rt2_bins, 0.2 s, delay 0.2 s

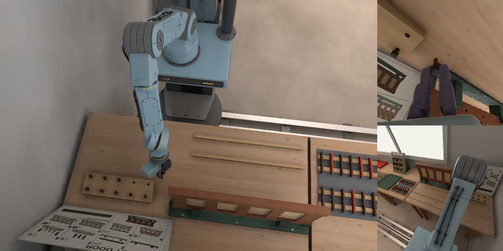R 603 9 81, 31 8 -95, -79 58 -21, 11. Base. Camera 940 180 1287, -40 -8 -91, -14 99 -2

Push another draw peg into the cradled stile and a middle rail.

0 121 160 127 126 102 140 255 128 128 128
